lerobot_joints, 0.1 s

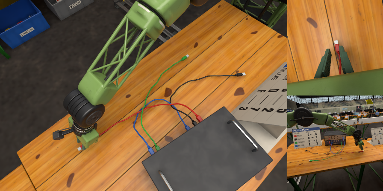R joints -3 79 40 -1 36 2, 1271 57 36, 42 1 -91, 2 -100 0, 25. Torso joints 830. Base. Camera 1148 318 726, -25 -34 -91, -75 66 -4
{"j1.pos": -2.8, "j2.pos": 78.9, "j3.pos": 40.1, "j4.pos": -0.6, "j5.pos": 36.2, "j6.pos": 1.9, "grip.pos": 24, "t1.pos": 830.1, "forward.pos": 0.0, "left.pos": 0.0, "turn_left.pos": 0.0}

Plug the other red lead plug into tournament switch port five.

{"j1.pos": -2.9, "j2.pos": 79.1, "j3.pos": 40.2, "j4.pos": -1.5, "j5.pos": 35.6, "j6.pos": 3.1, "grip.pos": 24, "t1.pos": 830.0, "forward.pos": 0.0, "left.pos": 0.0, "turn_left.pos": 0.0}
